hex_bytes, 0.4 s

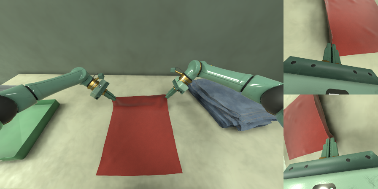R 158 419 396, -57 81 -14, 11 25 96, 2. L -169 430 384, 72 68 -14, -26 7 -96, 2. Base. Head 0 46. Camera 1306, 0 72 70, 100 0 0

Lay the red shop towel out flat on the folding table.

7AE9338B7800800800FFF71573B87B800800800FFF800800800800800
